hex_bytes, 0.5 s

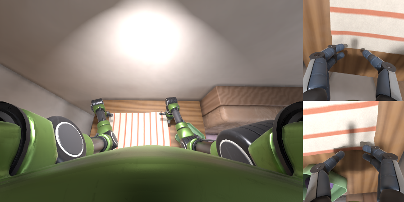R 150 972 263, 0 100 5, -2 -5 100, 44, tips 0 -31 145, 12 30 147, -12 30 146. L -400 969 248, 0 100 6, 2 6 -100, 44, tips 0 31 146, 12 -30 147, -12 -30 147. Base. Head 0 66. Camera 1821, 0 91 41, 100 0 0

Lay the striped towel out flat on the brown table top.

8185448878627FE801A7A8008008008008008008008008007EEABA8B4786809800A68800800800800800800800800800800800800800800
